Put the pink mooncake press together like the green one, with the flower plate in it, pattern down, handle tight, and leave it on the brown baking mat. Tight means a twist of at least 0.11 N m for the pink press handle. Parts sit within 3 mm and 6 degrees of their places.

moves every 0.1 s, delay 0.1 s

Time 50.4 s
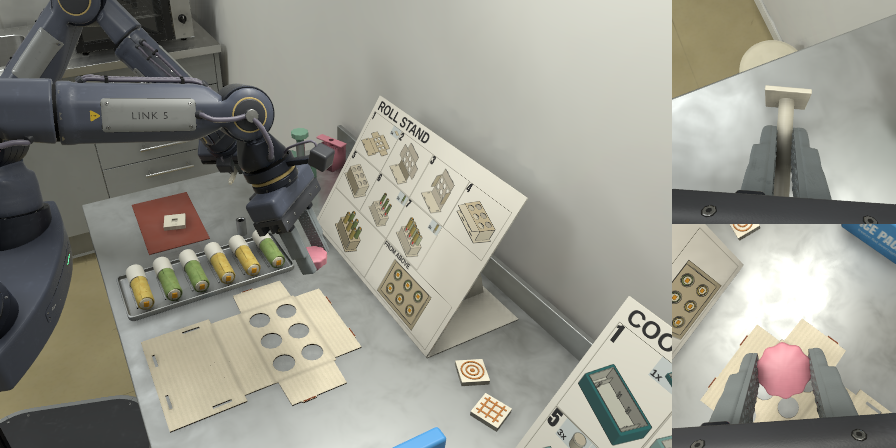C535 R490634410538591485463500407036e395568392 L439673544504582557600497497010e381572528

L492485490483498499500
L492486491483498499500
L492487490483498499500
L491489489483498499500
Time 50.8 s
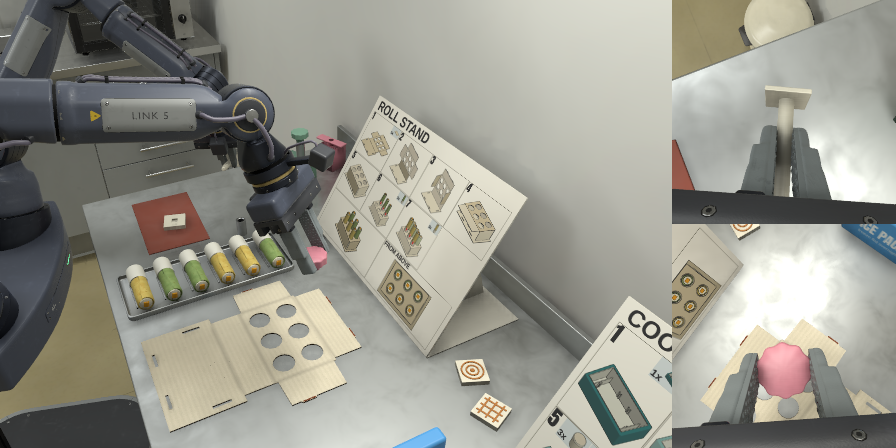C535 R490634410538591485463500407036e395568392 L437667540504593536600495501010e372568535

L490491489483498499500
L489494488483498499500
L489496487483498499500
L490497486483498499500
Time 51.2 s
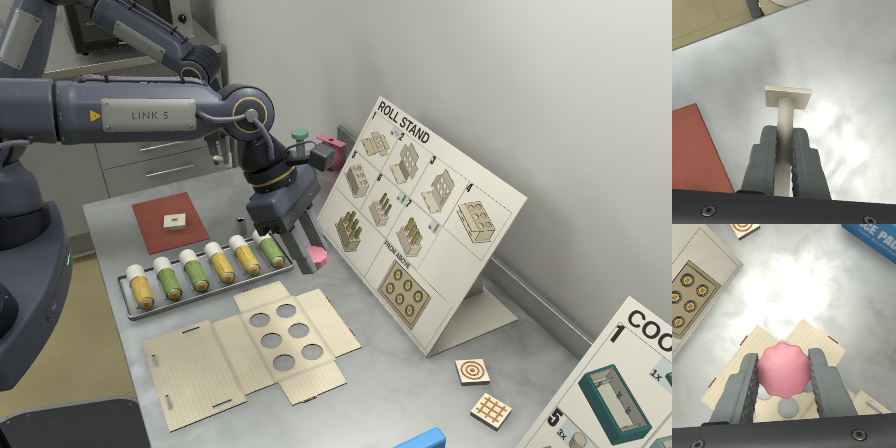C535 R490634410538591485463500407036e395568392 L433664536505599513600495505010e364566541

L489498485483498498500
L488499483483499499500
L486499480482499499500
L486499478482498499500
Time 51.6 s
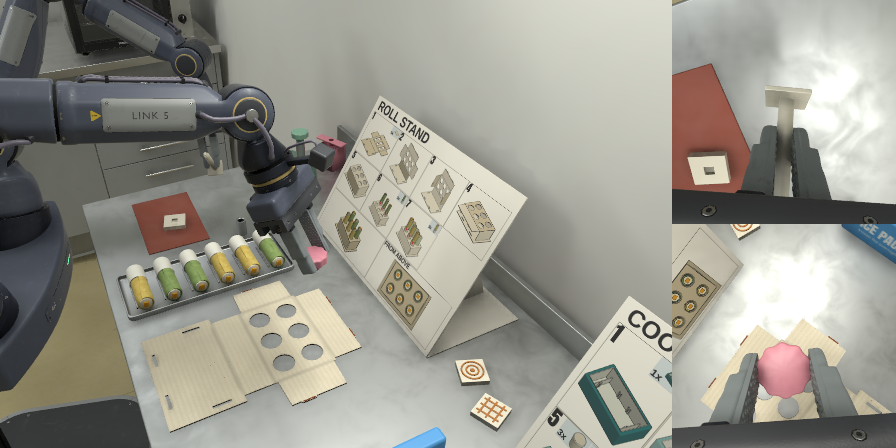C535 R490634410538591485463500407036e395568392 L429663530507599489599494508010e358566546

L485499477483498499500
L484498476483498499500
L483498476483498499500
L482499476483498499500
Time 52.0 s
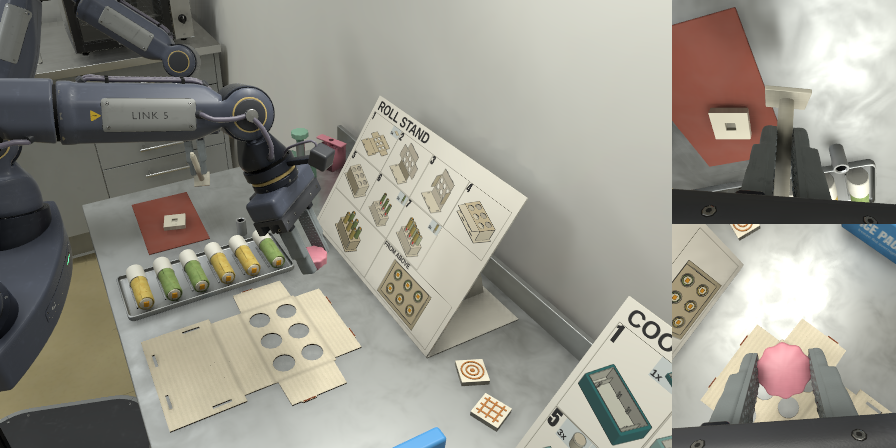C535 R490634410538591485463500407036e395568392 L423663520508593465599496512010e353566550

L482500477483498499500
L484500479483498499500
L485500479483498499500
L486505481483499499500
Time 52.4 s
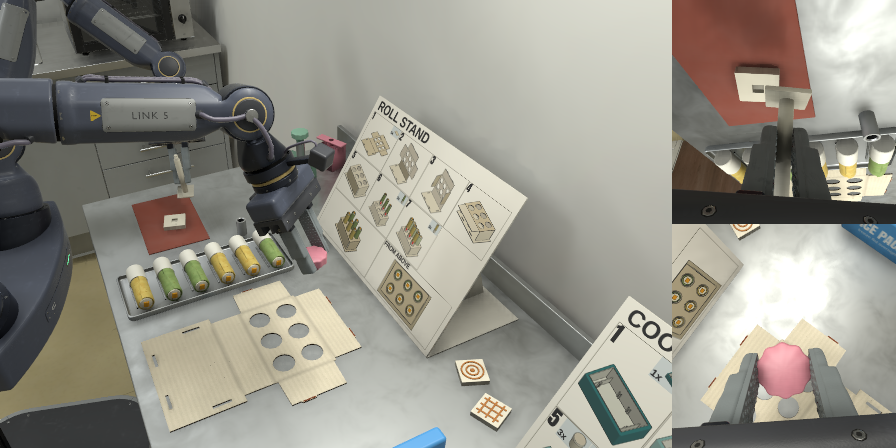C535 R490634410538591485463500407036e395568392 L416663511511582444599498516010e348567554

L487510484484499498500
L491513489487499499500
L494511493492499499500
L497506496
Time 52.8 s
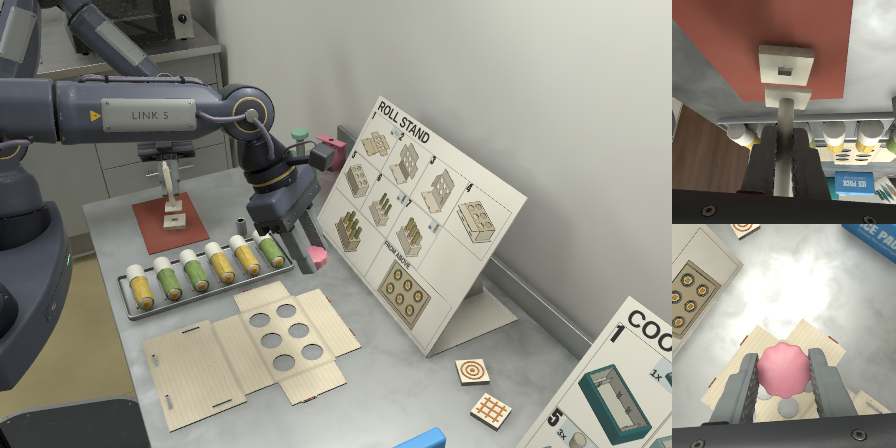C535 R490634410538591485463500407036e395568392 L412667505513568428598500518010e349573561

L498502498499499500500
hold
hold
L500501499
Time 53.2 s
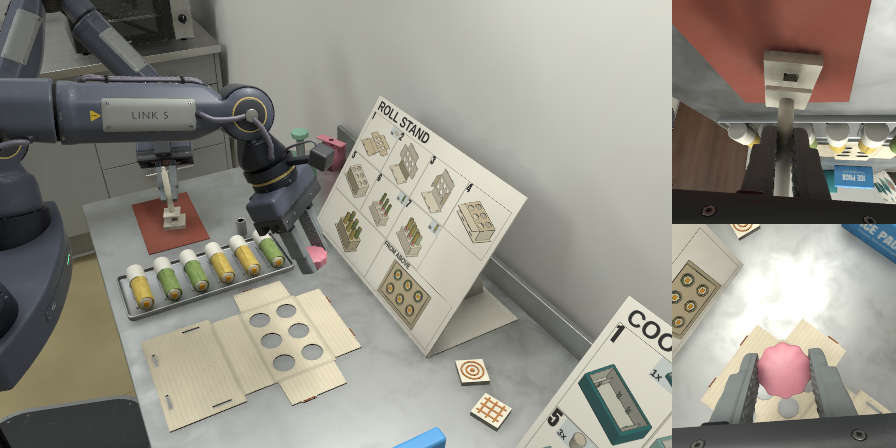C535 R490634410538591485463500407036e395568392 L411669504514565426598500519010e349575563

L500504499
L501505499
L500505499
L500504500
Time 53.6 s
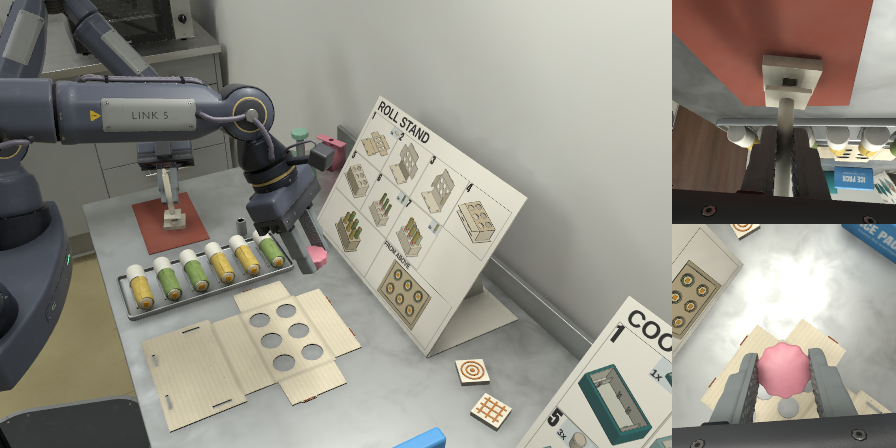C535 R490634410538591485463500407036e395568392 L411670503514565426598501519010e350576564

L500503500
hold
hold
hold
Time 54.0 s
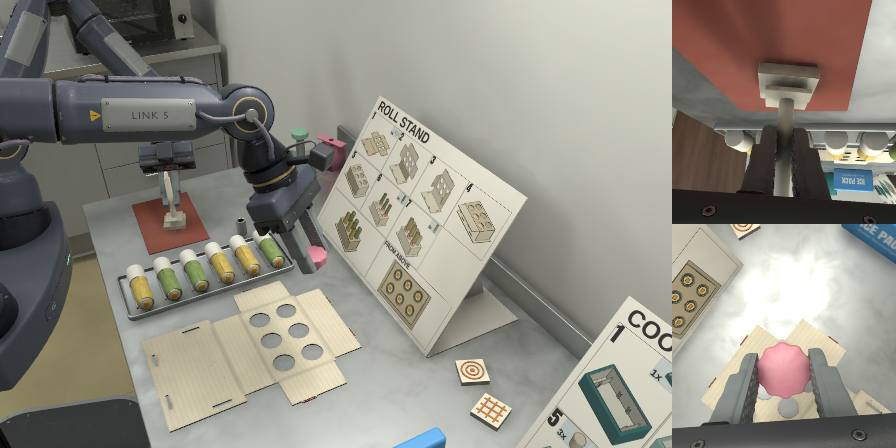C535 R490634410538591485463500407036e395568392 L412672503514565426598501519010e351577564

hold
L499500499
L499501499
L499501499
L499501499
L499502499
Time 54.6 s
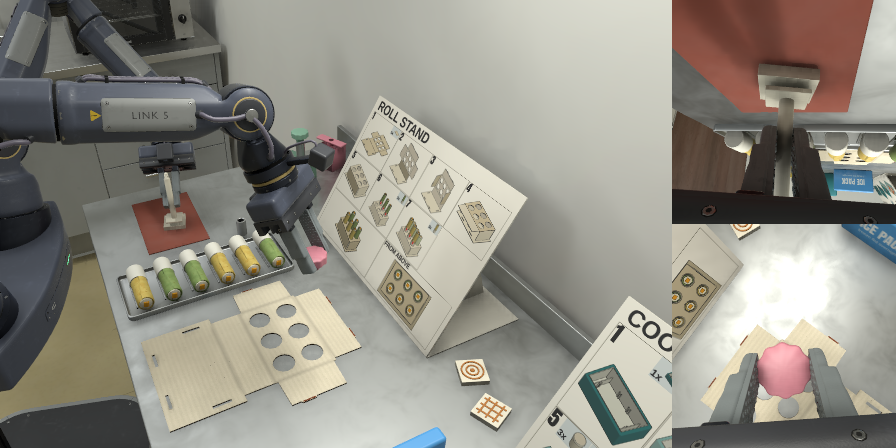C535 R490634410538591485463500407036e395568392 L412672503514565426598501519010e352578565

L499502500
L500502500
hold
L500501500501500500500
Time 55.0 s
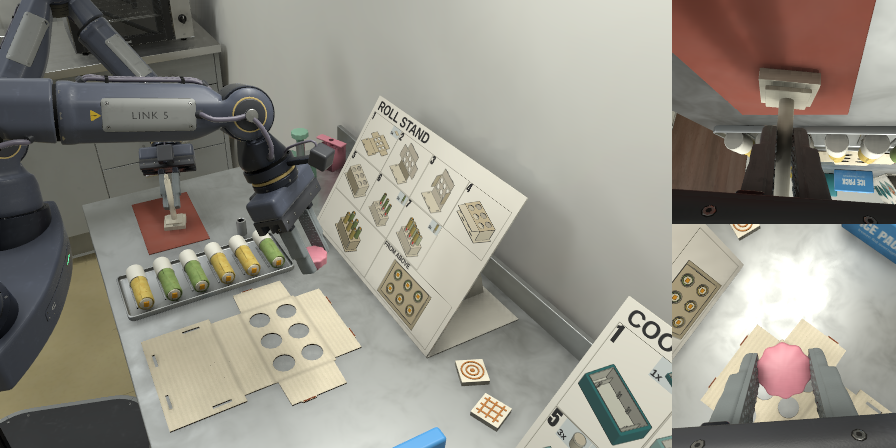C535 R490634410538591485463500407036e395568392 L412673503514565426598501519010e352578565

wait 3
L500501499
L499502499
L499503499
hold
hold
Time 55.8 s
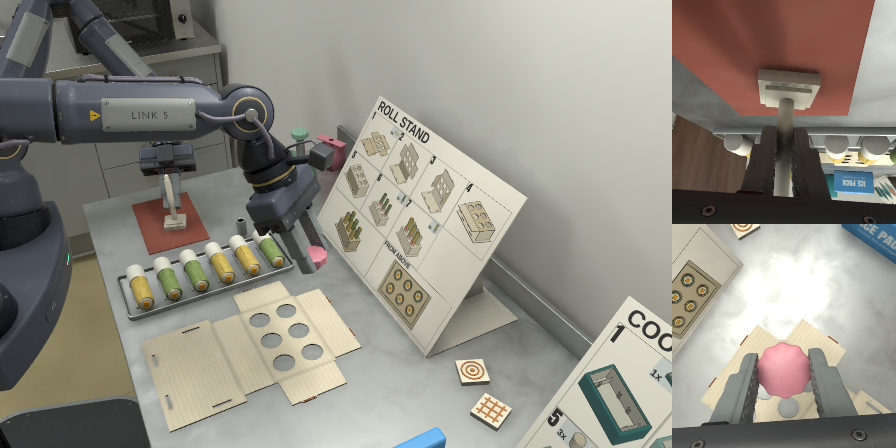C535 R490634410538591485463500407036e396568392 L412673503514566426598500519010e352578565

hold
L499504499
L499505499
L499506499
hold
L499507498
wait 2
L499505499
L499503499
L499501500
L499499501
L499497501
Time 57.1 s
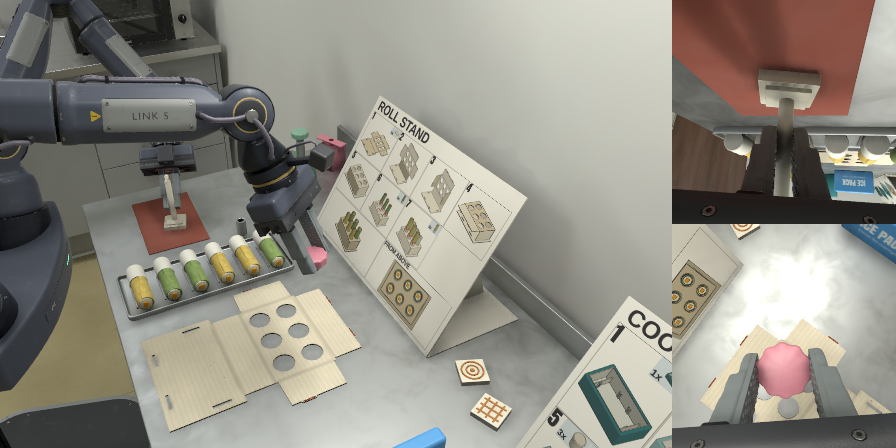C535 R490634410538591485463500407036e396568392 L412673503514566426598500519010e352578565

hold
L499497499
hold
hold
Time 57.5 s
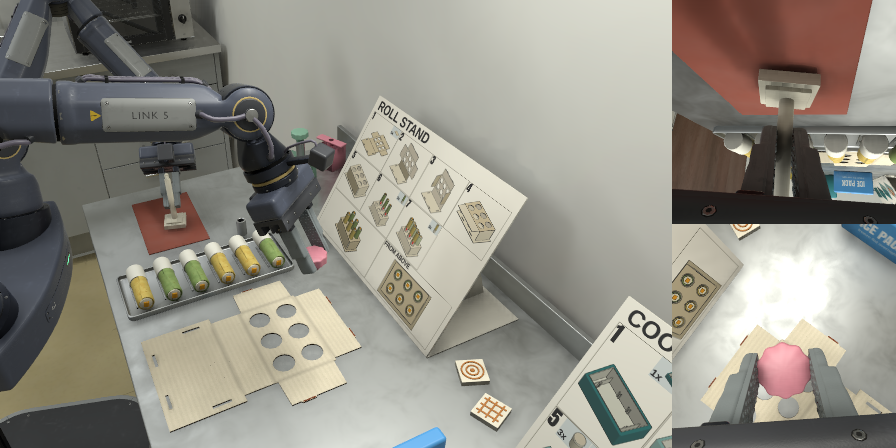C535 R490634410538591485463500407036e395568392 L412672503514566426598501519010e352578565

hold
L499500500
L499501500
L499502500
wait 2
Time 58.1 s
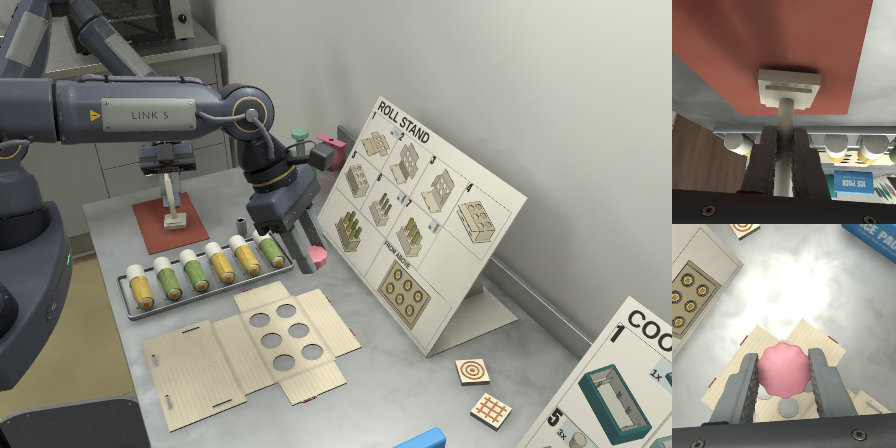C535 R490634410538591485463500407036e395568392 L412673503514566426598501519010e352578565

hold
L499500500500500500529
hold
hold
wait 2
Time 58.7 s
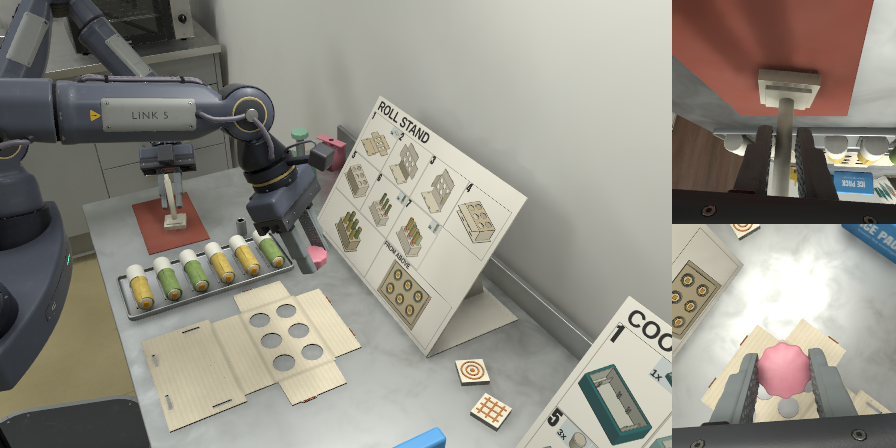C535 R490634410538591485463500407036e395568392 L412673503514566426598501519024e352578565

L499499499
hold
hold
R497501504 L497493508500500500505
R495503510500499500500 L496485517500500500520
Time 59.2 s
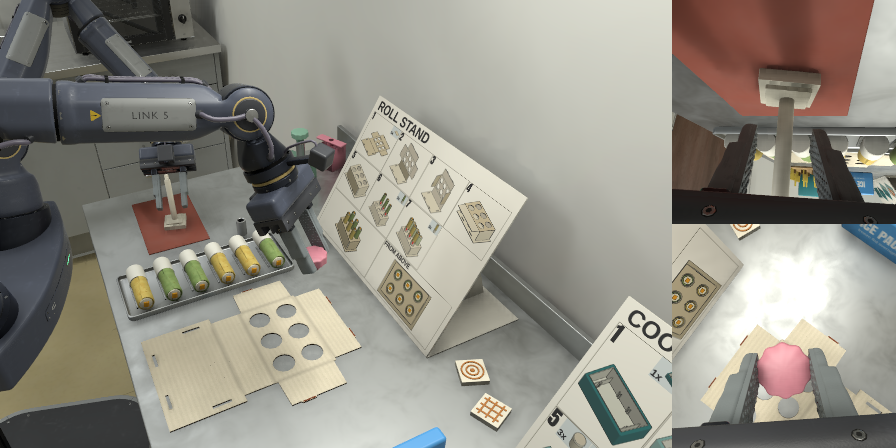C535 R490634410538591485463500407036e395568392 L412673503514566426598501519039e352578565

R493504516500498500500 L496479526499498501500
R492505519500497500500 L497477530498496503500
R492505520500497500500 L499481527497492507500
R493505520500497500500 L500485521495490510500
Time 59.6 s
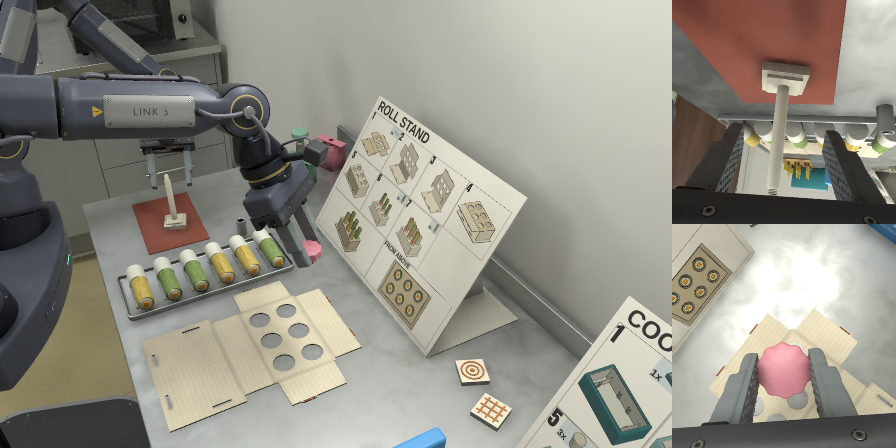C535 R488636416539591486465500406036e395567393 L411665513515565426598503522059e345573563

R493505520 L503488518494488512500
R492506519500498500500 L505490516494487512500
R492506520500497500500 L506492514495487511500
R493505520501497500500 L506492513495487511500
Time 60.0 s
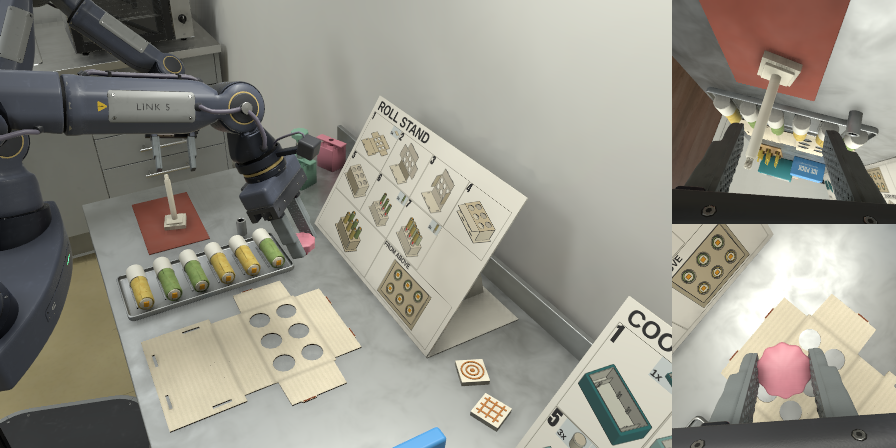C535 R485639425539591487469500405036e395567396 L412660522518562424589522539059e343572562

R493505519501497500500 L507494513494487511500
R492505518 L507495513494487511500
R492506519500498500500 L507496513494487512500
R492506519500497500500 L507497512494487512514
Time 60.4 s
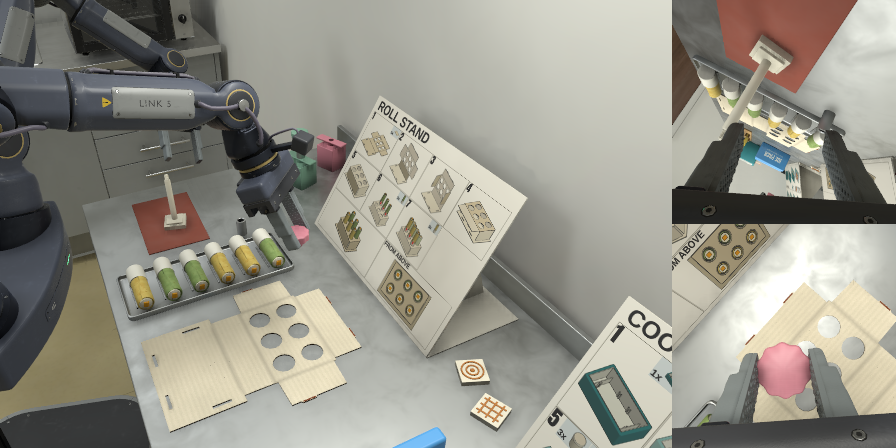C535 R483641433539591489472501404036e396567398 L416658528523559423576539552059e343572562

R492506519500497500500 L509498512494487511500
R492505519500498500500 L509498512494488511500
R492505520500498500500 L510498513493488512500
R492505520500497500500 L510499513492489512500
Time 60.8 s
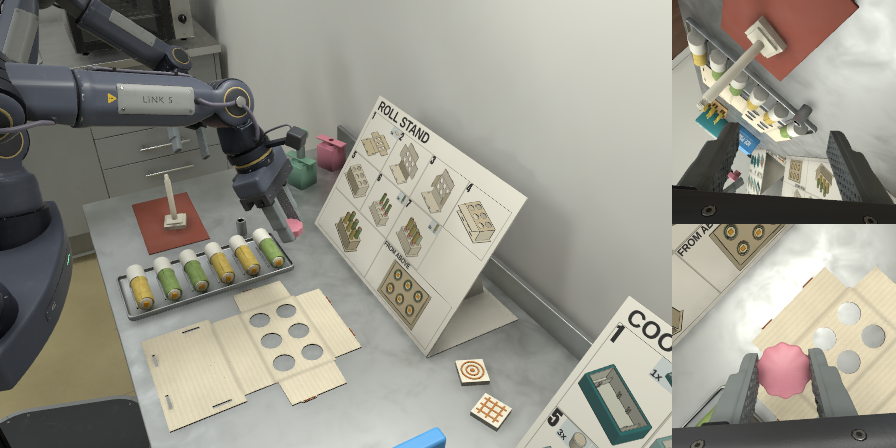C535 R480644442540591490476500403036e397567402 L420657533527556422557556560073e345574563

R492505519500497500500 L509499512492489511500
R492505519500497500500 L509498512492489511500
R492506519 L509498512492489512500
R492506519500498500500 L510499511492489512500
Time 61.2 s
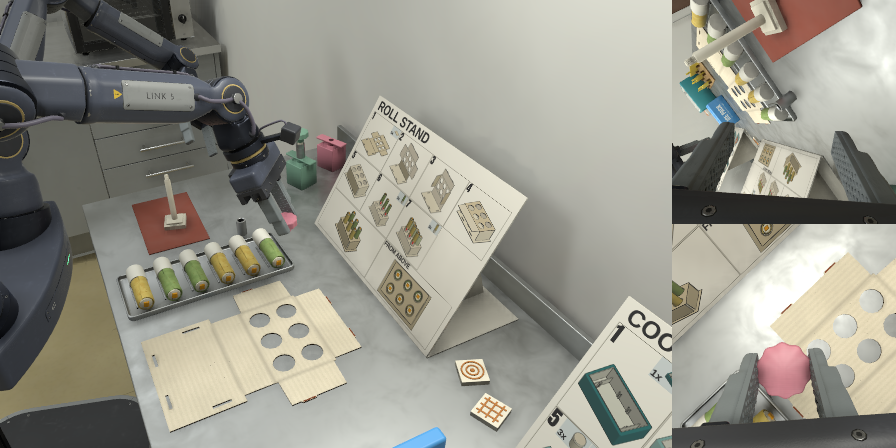C535 R477646450540591492480500402036e398567405 L424656538530552420537571560073e348577565

R492507519500497500500 L510499512491488512500
R491506520501497500500 L509499512491488512500
R491507519501498500500 L510498513492489512500
R492507518500498499500 L511498512492489511500
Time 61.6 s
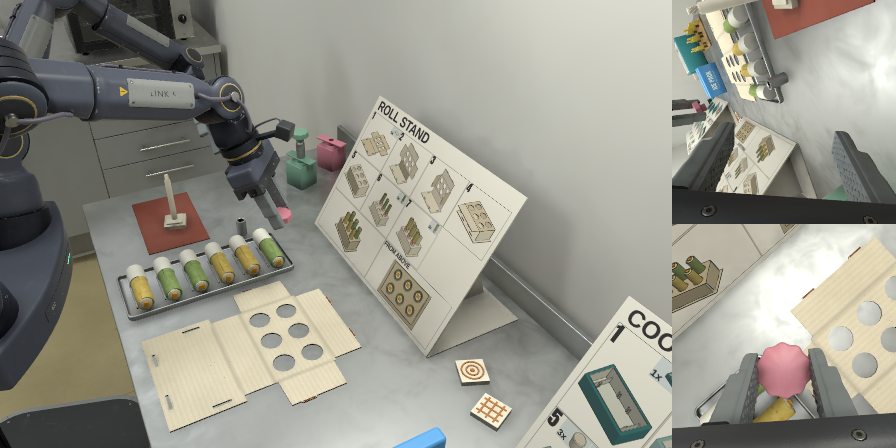C535 R474649459540591494483500401036e399568409 L428656544535548419514583555073e351580567

R492508517500497500500 L512498512492489511500
R492507517500497500500 L511499512491489512500
R491506518501497500500 L512499512491489512500
R490506518 L513499511492488512500
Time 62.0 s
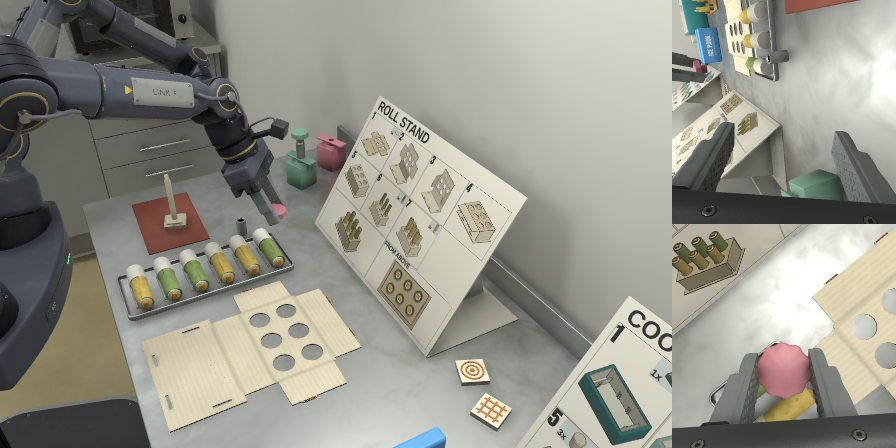C535 R471652466541591495487500401036e400569414 L433656549539544419492589545073e353583569

R490507519500498500500 L513499511492488512500
R492506519500498500500 L513498511492489511500
R493506519500497500500 L513499512492489511500
R493506519 L513499511492489511500
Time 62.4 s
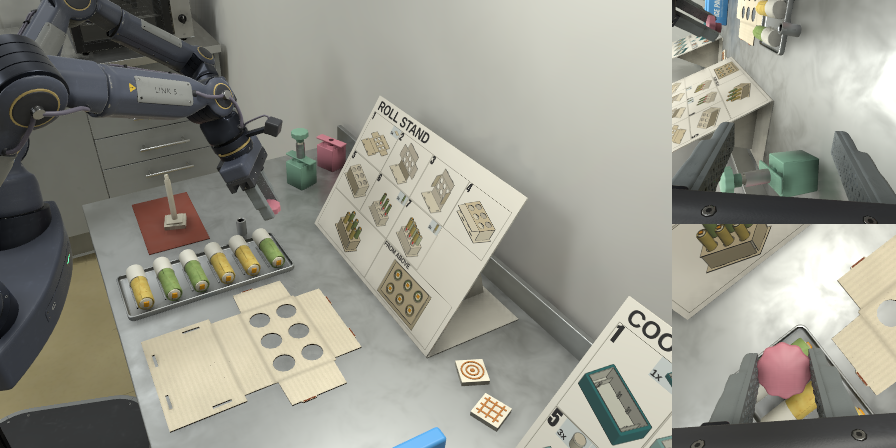C535 R468655475541591496490500401036e400571418 L439656555545542421470590531073e356585570

R492505519500498500500 L514498511492488512500
R491504519 L515498510492489512500
R490502519501498499500 L515498510492489512500
R490503520 L515498509491488512500
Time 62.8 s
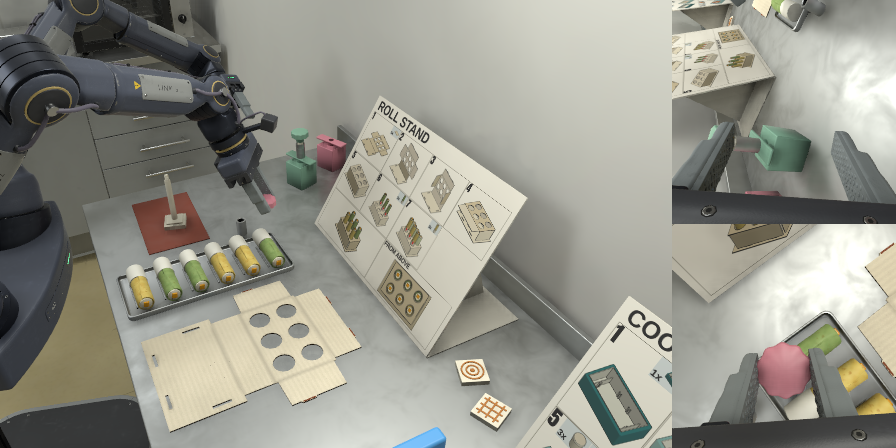C535 R465658483541591497492500400036e401572424 L445656559550541424451586514073e359588570

R490503519500498500500 L515497508491489511500
R491505519 L515498508491489511500
R491505519500498500500 L516499508489490510500
R491504518 L516500507488491510500
